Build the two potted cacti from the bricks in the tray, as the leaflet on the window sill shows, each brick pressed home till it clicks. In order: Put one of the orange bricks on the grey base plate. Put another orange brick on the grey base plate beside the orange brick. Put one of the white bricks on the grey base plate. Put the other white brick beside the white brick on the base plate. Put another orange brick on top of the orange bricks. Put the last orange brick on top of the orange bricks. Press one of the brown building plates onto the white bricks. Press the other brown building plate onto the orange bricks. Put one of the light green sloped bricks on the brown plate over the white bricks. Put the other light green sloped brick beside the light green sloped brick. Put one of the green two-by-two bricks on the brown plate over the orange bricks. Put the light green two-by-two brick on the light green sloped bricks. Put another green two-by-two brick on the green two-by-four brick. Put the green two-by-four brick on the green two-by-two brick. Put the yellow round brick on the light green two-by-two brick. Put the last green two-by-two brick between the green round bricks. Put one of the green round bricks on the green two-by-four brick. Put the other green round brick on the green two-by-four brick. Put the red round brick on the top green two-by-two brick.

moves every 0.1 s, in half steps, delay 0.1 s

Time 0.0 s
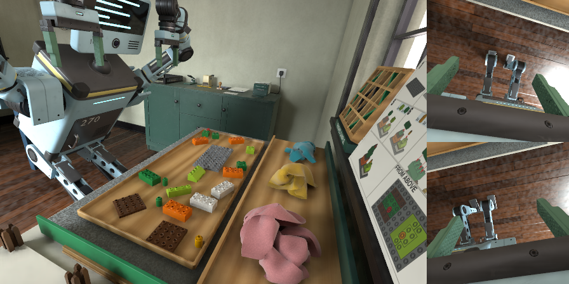C523 R415515397500600500463500407110e344485380 L452518490500600500463500407110e458500558

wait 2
R500502500 L500502500
Re498492497 Le502494503
Re495486496 Le501490506
Re495482496 Le501488506
Re497482495 Le501488506
R502502499e497480495 Le502484508
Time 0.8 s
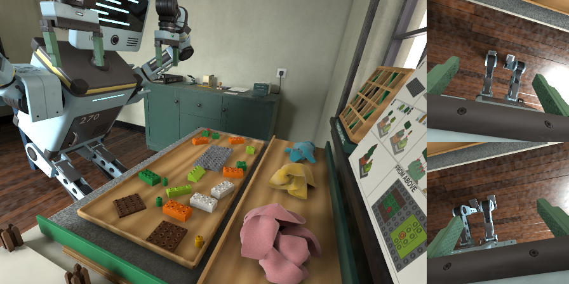C523 R415516397500600500463500407110e343482380 L452519491500600500463500407110e458499559

Re497476495 L502502499e502484508
Re494474494 Le502480511
Re496472493 L500502500e502480511
Re496470493 Le503478510
Re496468493 Le503478510
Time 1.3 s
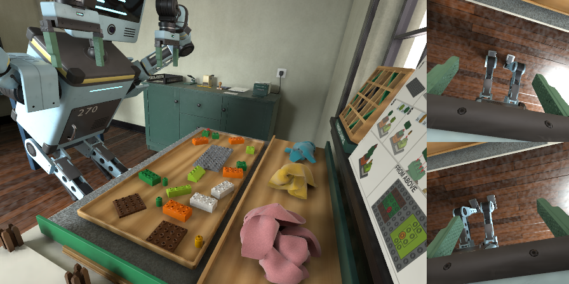C523 R415516397500600500463500407110e342475378 L452519490500600500463500407110e458494561

Re496468493 Le502476511
Re497468495 Le501476509
Re499470494 Le502478508
Re499470494 Le502478508
Re499470494 Le501478506
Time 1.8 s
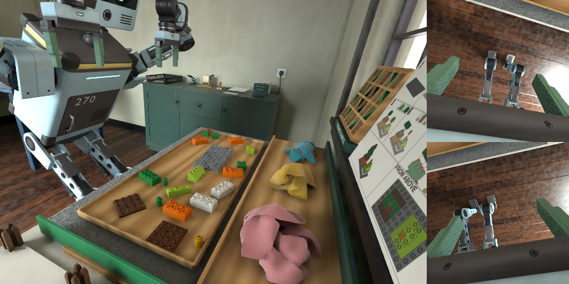C523 R415516397500600500463500407110e341466376 L452519490500600500463500407110e459487564

Re500470496 Le501478506
Re500470496 Le501478506
Re501470495 Le501478506
Re501468495 Le501476506
Re502468496 L500500500e500476504
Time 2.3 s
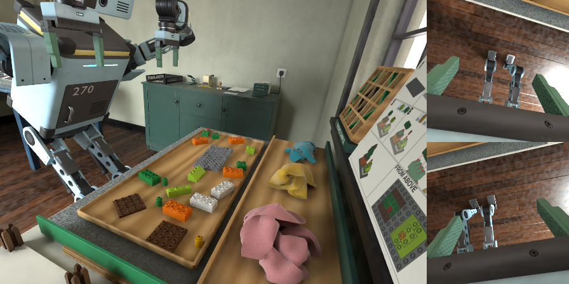C523 R415516397500600500463500407110e341458375 L452519490500600500463500407110e459481565

R500498500e502472496 Le500478504
Re502478499 L500498500e499482503
Re502482499 Le499486503
Re502486499 Le499490503
hold
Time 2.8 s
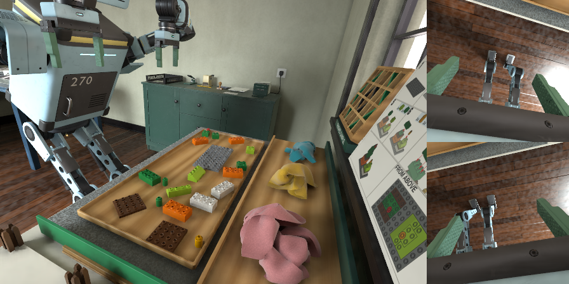C523 R415516397500600500463500407110e342451374 L452519490500600500463500407110e459476566

R498498501e500492500 L500498500e499494503
hold
hold
hold
hold
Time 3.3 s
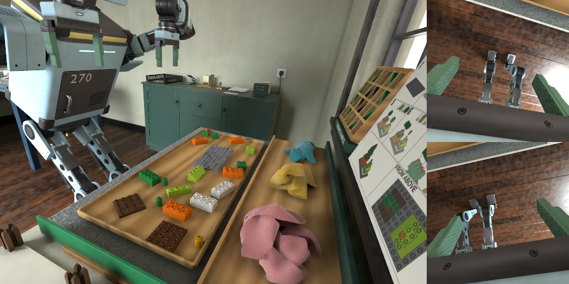C523 R415516397500600500463500407110e342449374 L452519490500600500463500407110e459474567

hold
B506499500
B518496500
L503502498 B531493500
B542491500
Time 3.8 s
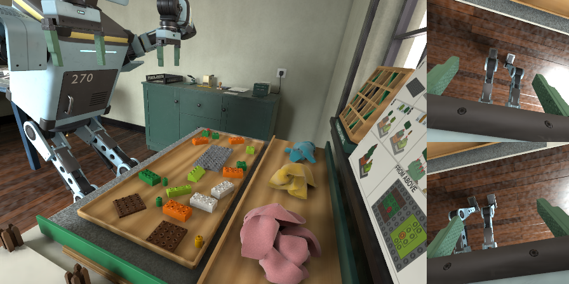C523 R418515395501600500463500407110e345449372 L456518488500600499463500407110e462474565

B551489499
B557488499
B560487500
B558487500
B554488499
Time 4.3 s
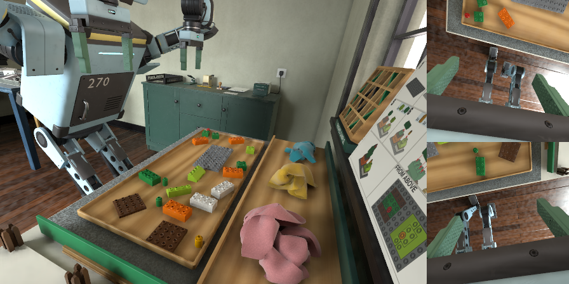C523 R445516377500600500463500407110e369449356 L482519471500600500463500407110e486474549

B547490499
B538492500
B526494500
B513497500
hold
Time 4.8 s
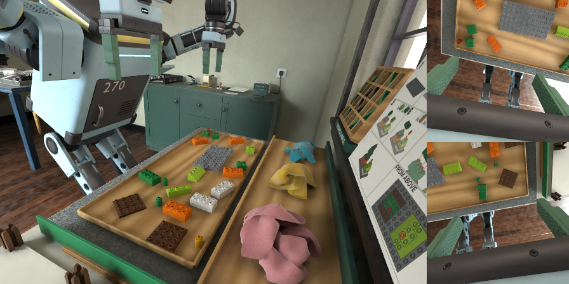C523 R463516364500600500463500407110e389449343 L501519458500600500463500407110e506474535

hold
hold
hold
hold
hold
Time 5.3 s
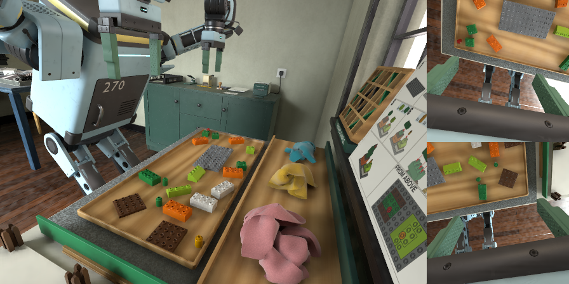C523 R462516365500600500463500407110e389449342 L500519458500600500463500407110e507474534

hold
R510498497498498497500
R521496492495498491500e507508491
R534494487493498488500e510516485
R544494481493496483500
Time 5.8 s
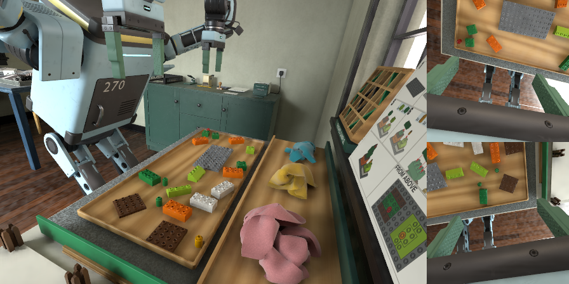C523 R465515364504600498464499407110e390450341 L500518458500600500463500407110e507474534

R552494478489494478500
R559490479486492476500
R561486478486492476500
R561486473487494475500e513510495
R559486474487494475500e512520486
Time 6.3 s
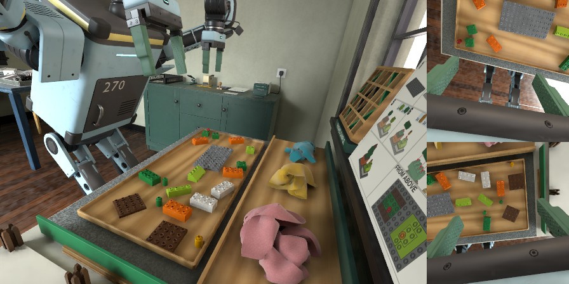C523 R481512358525596488469496405110e394451341 L500519458500600500463500407110e507474534

R557488475487494475500
R558486477485492474500
R558486477485492474500
R559486479487494475500
R561486478487494475500
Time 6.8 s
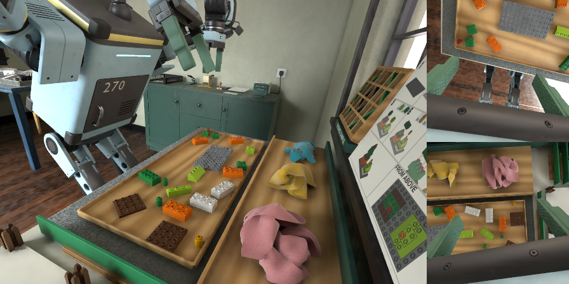C523 R497509351548585479474491404110e397453340 L500518458500600500463500407110e507474534

R560484476486492476500e520520486
R557484478486492476500
R552488478488494477500e517518493
R546490484491496480500
R533492490494496485500
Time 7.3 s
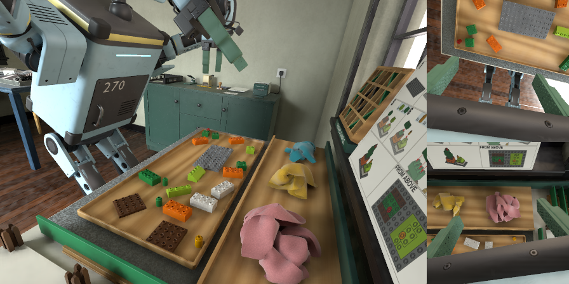C523 R513505345566570473477485404110e403457338 L500519458500600500463500407110e507474534

R522492494494496490500
R511498496
R503500498499500498500
hold
hold
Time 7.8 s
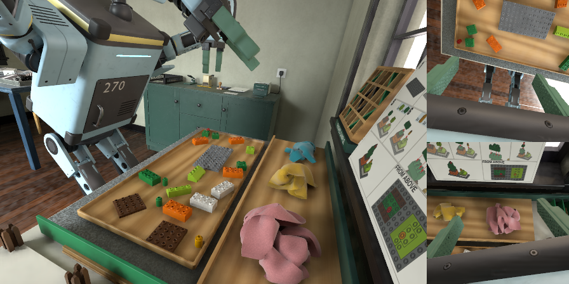C523 R517504344571565472478483404110e405458338 L500519458500600500463500407110e507474534

R508504498
R518512494
R530520492499498498500e525520492
R541524490e535532489
R549528485499498498500e542536492
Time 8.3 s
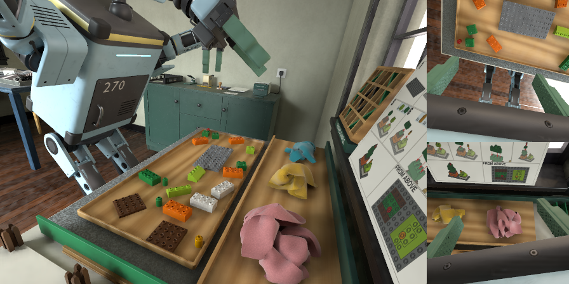C523 R521506343572564473479483404110e408460338 L500518458500600500463500407110e507474534

R557532482499496498500e547542493
R559532481499496498500e548544495
R557534482501496497500e547546498
R555532484501496497500
R555530484499496498500e544540507
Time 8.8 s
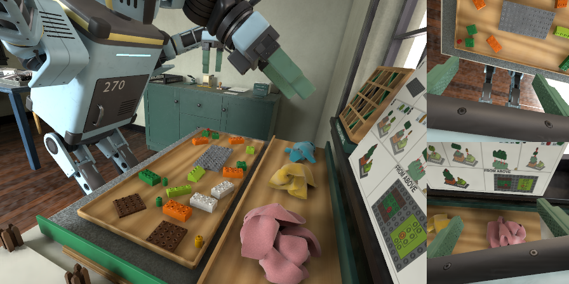C523 R536515339573563475481483403110e421471336 L500519458500600500463500407110e507474534

R556530485498496497500e546546507
R554536485
R550532487499496498500e540540513
R544526488499496498500e535562505
R535520493499498498500e527584495
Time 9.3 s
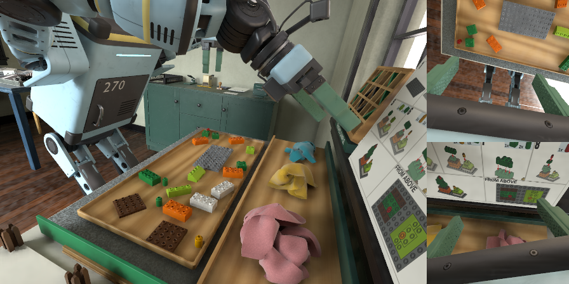C523 R552524334575562477485482403110e434482340 L500518458500600500463500407110e507474534

R521516492e518586494 Le500500500
R507504489
R500504493
hold
hold
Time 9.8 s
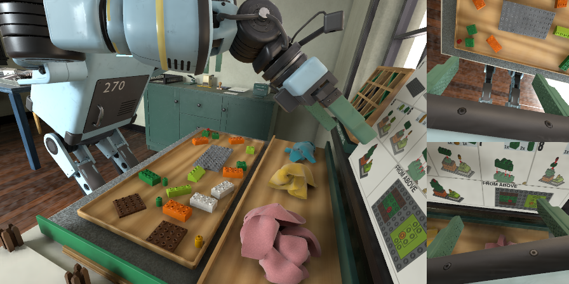C523 R556527332575562477485482403110e438497339 L500518458500600500463500407110e507474534

hold
hold
R485500502502500503500
R467502503504500507500e478500483
R445506505504500511500
R427510511506500518500
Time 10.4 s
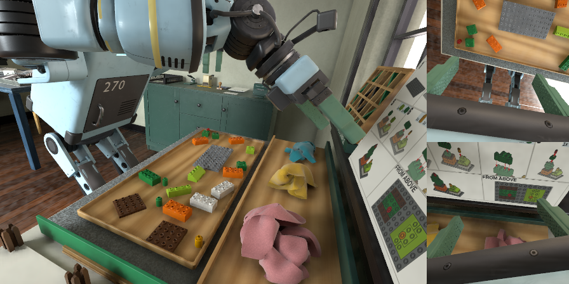C523 R551527333573565478486483402110e436497337 L500518458500600500463500407110e507474534

R412510513506500522500
R406508514507500524500e447490469
R402510511508500525500
R401512510509500527500
R398514512509502527500e447496478
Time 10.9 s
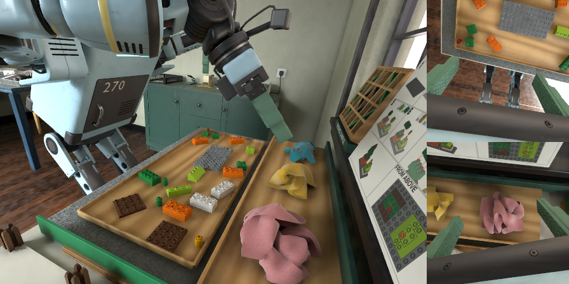C523 R527530336558579482489486402110e421494329 L500519458500600500463500407110e507474534

R397518515508502525500
R397516515508500525500
R397512515509500527500
R396512517509500527500e450506486
R397510519509500527500
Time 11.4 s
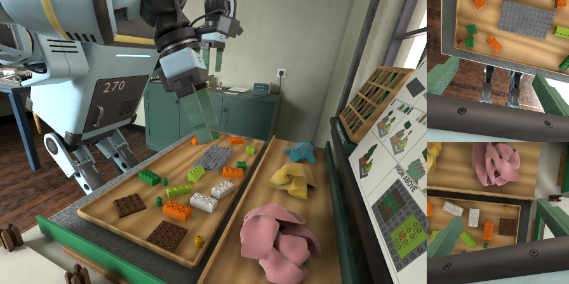C523 R498534340538592488491491401110e406493323 L500518458500600500463500407110e507474534

R399510518509500527500
R397512519509500527500
R395512518511500526500
R395510516510500524500e446512495
R406508514507500524500
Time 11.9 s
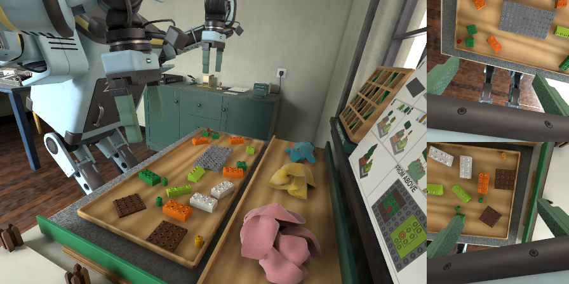C523 R470537344516599496492497400110e392494321 L500519458500600500463500407110e507474534

R421504512506500522500
R442502509506502518500
R459502506504502511500
R479500503
hold
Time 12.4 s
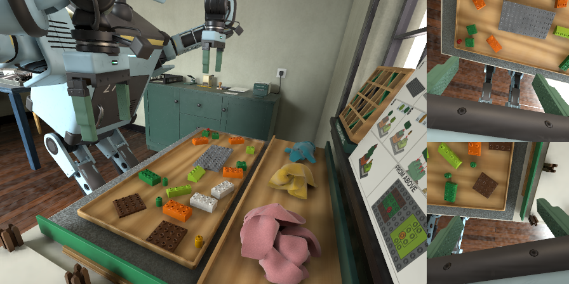C523 R453538347501600500492500400110e382496320 L500518458500600500463500407110e507474534

hold
hold
hold
R499500498
R498500497
R497500495498502501500
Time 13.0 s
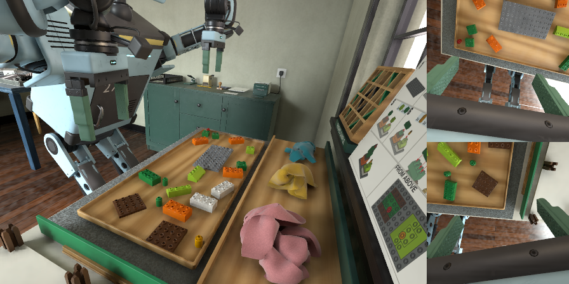C523 R453538347501600500492500400110e381496320 L500519458500600500463500407110e507474534

R496498493498504501500
R495498491500506500500
R493498488500506500500
R492498486498506501500
R491498485497508499500e485494502
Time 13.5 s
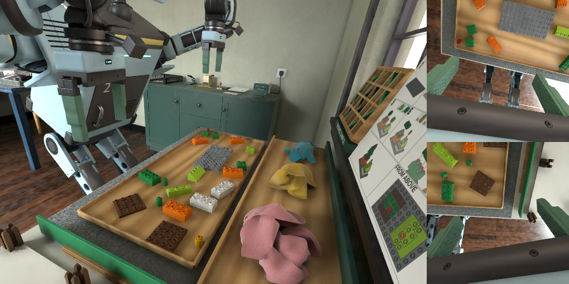C523 R452537344500600500488500401110e380497320 L500519458500600500463500407110e507474534

R488498484499510498500
R488498484500510500500e480494502
R487500482500510500500
R486498480500512500500
R483500480500512500500e480500505
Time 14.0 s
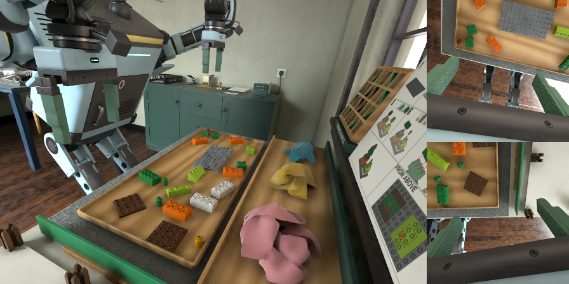C523 R449537340501600499479499402110e375496321 L500518458500600500463500407110e507474534

R483502480500512500500
R483502480499514498500e477502504
R483502480502514499500
R484504481503514498500
R483508482503514498500e477510504 Le500504500
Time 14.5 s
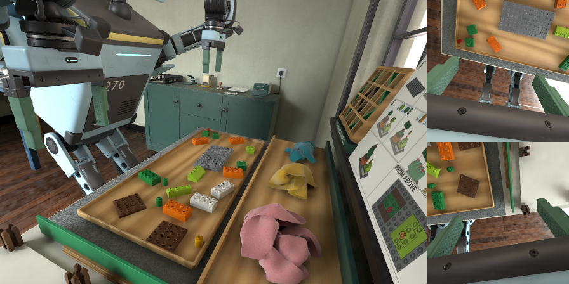C523 R444537334501600499467500406110e369497321 L500518458500600500463500407110e507474534

R484508484503514498500
R485508486505516497500
R484512489506514499500
R488514491508514498500
R491516493508514498500
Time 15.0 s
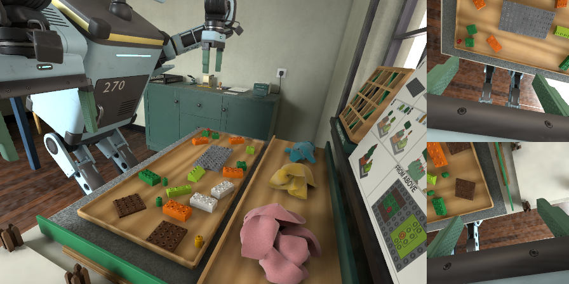C523 R440540330503600504454505411110e363502322 L500518458500600500463500407110e507474534

R494518497508512498500
R497520499510510497500e490520503
R501520502510508497500e492518502
R506520506510508497500e495512503
R511520510511508496500e498506501
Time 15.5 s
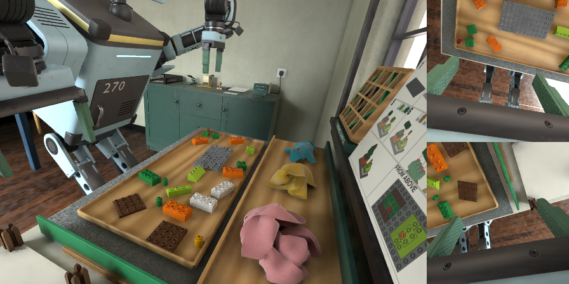C523 R438545329507599512445514417110e359507323 L500519458500600500463500407110e507475534

R513520513512506497500e503500501
R517520518511504498500e506494499
R523518519510502497500e510484497
R525516522510500497500e516476495
R529514525510498497500e536586495 Le499496498
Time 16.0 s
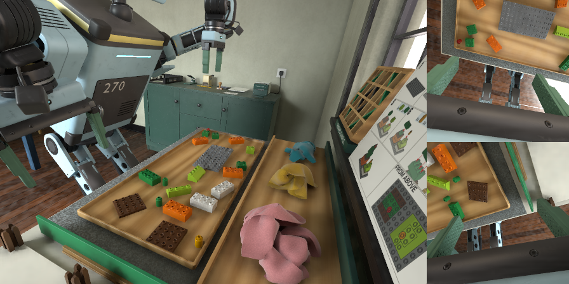C523 R443550333510597522442523422110e360506323 L500518458500600500463500407110e507474534

R531514528508498498500
R540516537511496498500
R555516549512494497500
R562518558512492497500
R565516563512490497500
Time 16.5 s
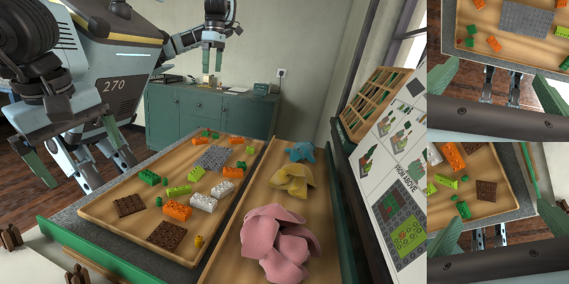C523 R448552337511596525443527422110e365504322 L500519458500600500463500407110e507474534

R561510559509490499500
R542500540503492501500
R532494530499492498500
R530494531497492499500
R532492530496492500500
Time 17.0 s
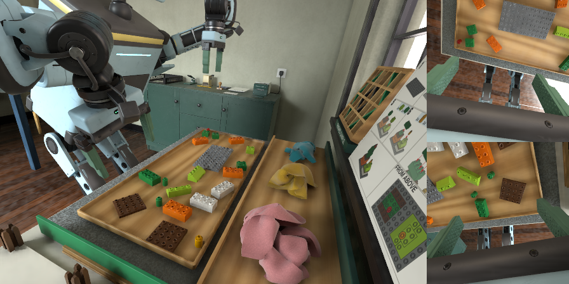C523 R461553350509595531450531419110e381507319 L500519458500600500463500407110e507474534

R531492528494492501500
R528492528494492501500e545454501
R526490524492492502500
R524484521491492501500
R523486519491494501500
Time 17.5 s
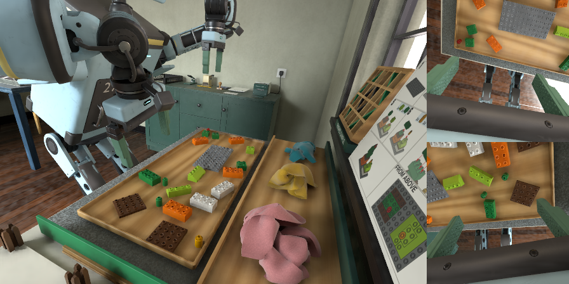C523 R469551358505596526456526414110e393501320 L500519458500600500463500407110e507474534

R518490515490494503500
R517488513489494502500
R516488511489496502500
R513490511489496502500e525440515
R511490507489496502500
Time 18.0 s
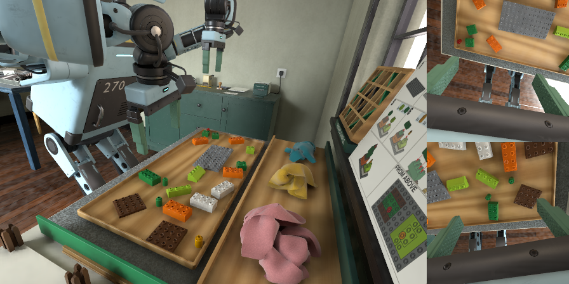C523 R474548362502598517460517410110e402496322 L500519458500600500463500407110e507474534

R510488506489498502500
R508494502491498501500
R509490499491498501500
R507490500491498501500
R505492501491500501500
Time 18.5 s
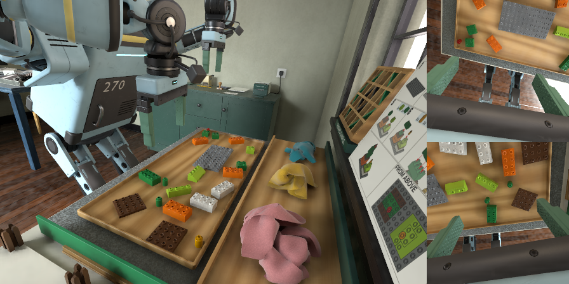C523 R477545363501600508463508408110e408487325 L500519458500600500463500407110e507474534

R503494501494500501500
R504494500496500500500
R504494500496500500500
R502496499496500500500e503454517
R502498499
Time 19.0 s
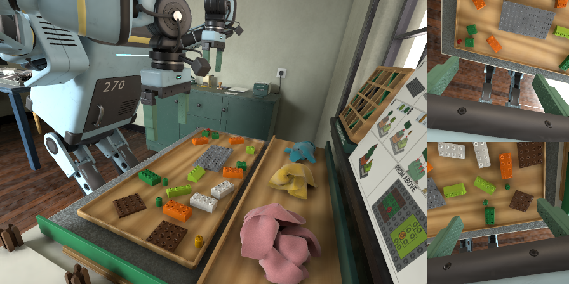C523 R478543364500600502463502407110e410485326 L500519458500600500463500407110e507474534

hold
hold
hold
hold
R500498500
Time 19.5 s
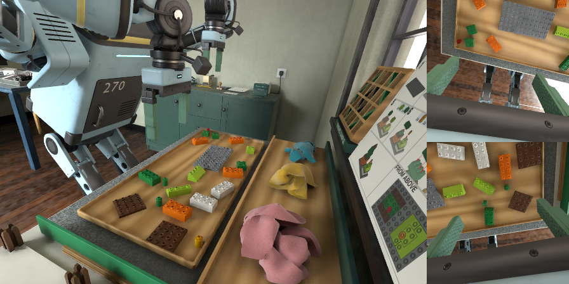C523 R479543363500600501463501407110e410479328 L500518458500600500463500407110e507474534

hold
hold
hold
R500500500498500501500
hold
R498498497
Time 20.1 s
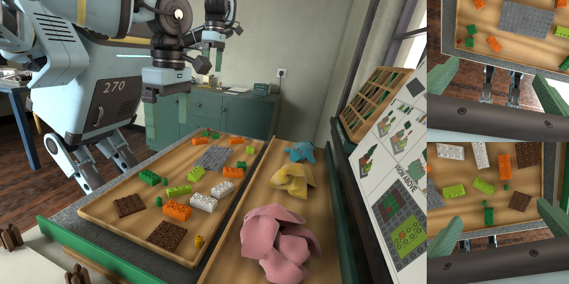C523 R479543364500600500463500407110e410479328 L500519458500600500463500407110e507474534

R496496489497500499500
R492494482496502500500
R490492476496504500500e483488499
R487492470495506499500
R484488465493506500500e474486499
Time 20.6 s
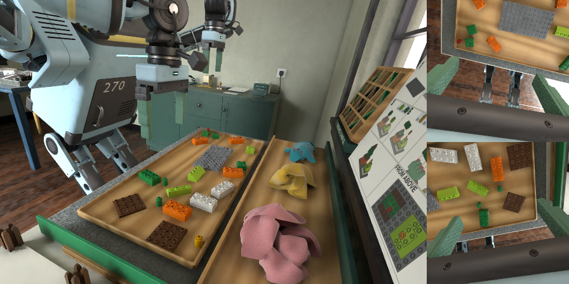C523 R477541359500600497461497408110e408478328 L500518458500600500463500407110e507474534

R481488460493506500500
R478484455493508500500e467484499
R473484451491510501500
R469482451490510499500e460484498
R465484449491510501500e455486499
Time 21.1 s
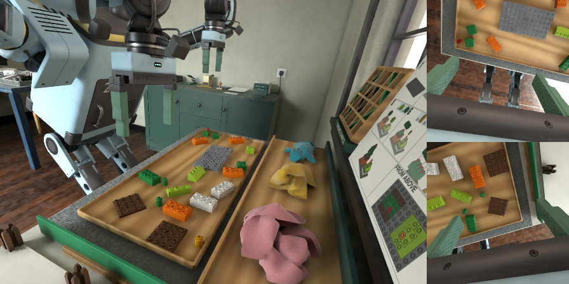C523 R471538348500600491455492411110e399475327 L500518458500600500463500407110e507474534

R462482448493512500500e452488501
R458484448493512500500e449494500
R455484448493512500500e448498498
R452488450496512500500e448500498
R450492455498512501500e447504501
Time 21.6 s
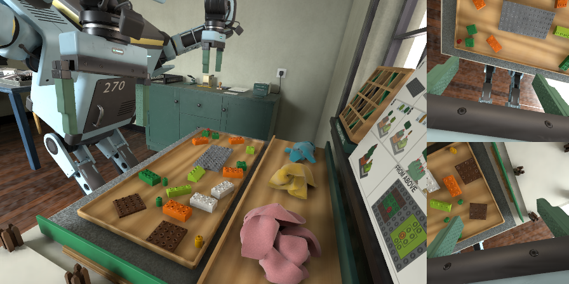C523 R459533332499599483444486418110e385473327 L500518458500600500463500407110e507474534

R449496458498512501500e447510501
R450498462498512501500e447514501
R451500469500510500500e449518500
R453508472502508499500e451524499
R456512477504508500500e455526499
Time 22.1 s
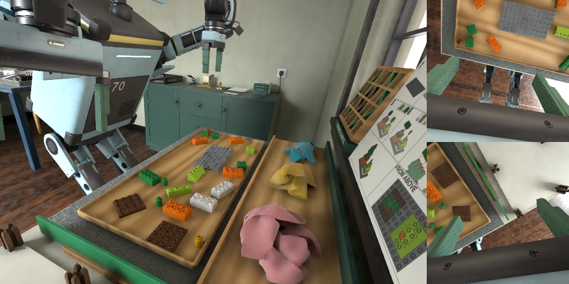C523 R445532322498599484436486424110e371476327 L500518458500600500463500407110e507474534

R460516484504506500500e461530500
R466520490506504499500e465534500
R472522496507502500500
R477522500507500500500e476540495
R481526504509498499500
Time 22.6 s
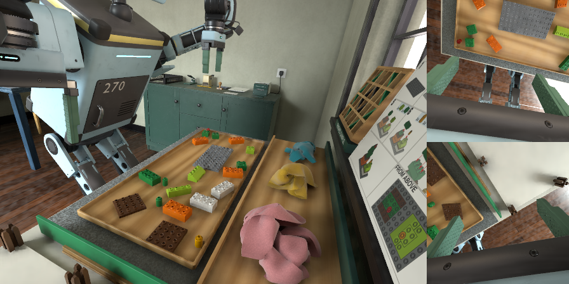C523 R436537319499599489433491426110e360486326 L500518458500600500463500407110e507474534

R489526509509496499500e486540496
R495526512506494499500e492542495
R502524515506494499500e499542494
R506522518507492500500e505540492
R508524521507490500500e509538492
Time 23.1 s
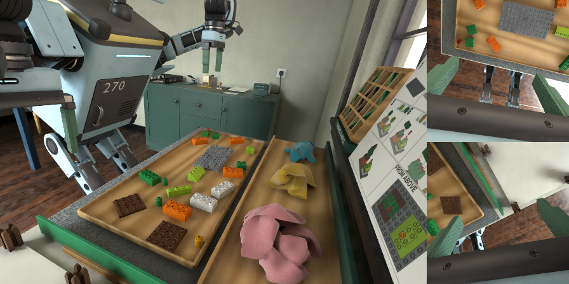C523 R434543321501600496436497423110e357497325 L500518458500600500463500407110e507474534

R513518522506488499500
R515516521504488500500
R517514520503488501500
R519510521502488499500e522526494 Le500502500
R519508521502486499500
